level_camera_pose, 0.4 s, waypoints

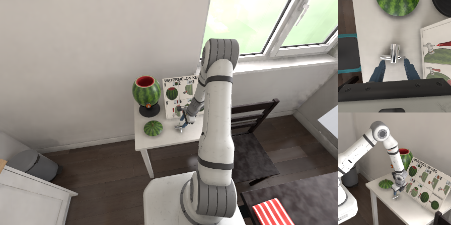R 93 768 555, -33 94 5, -17 -11 98, 44. Base. Head -10 50. Camera 837, 0 77 64, 100 0 0
R523692389467594505483489598044 B500500500 E500500

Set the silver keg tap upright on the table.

R522693390450587500500500600049
